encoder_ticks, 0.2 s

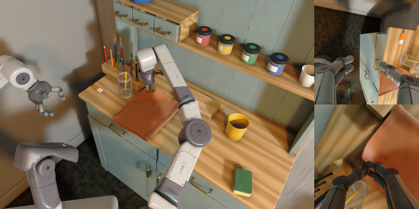R joints 131 41 -79 59 -103 98 15, 826 -342 903, 28 -11 -95, -96 -3 -28, 0, tips 0 -8 146, 12 7 148, -12 6 147. L joints 137 34 -80 81 -79 92 5, 699 75 961, 24 -25 -94, 66 -67 34, 61, tips 0 39 145, 12 -38 147, -12 -39 147. Torso joints 26. Camera -78 -240 1727, 68 -11 -72, -14 -99 2
3543,2517,1148,2722,878,3163,2221,0,0,-8,146,12,7,148,-12,6,147,3604,2433,1143,2968,1147,3098,2107,61,0,39,145,12,-38,147,-12,-39,147,26

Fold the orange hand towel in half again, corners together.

3559,2568,1158,2816,879,3177,2253,0,0,4,141,12,-3,143,-12,-3,143,3604,2432,1143,2968,1147,3098,2107,60,0,39,145,12,-39,147,-12,-38,147,26
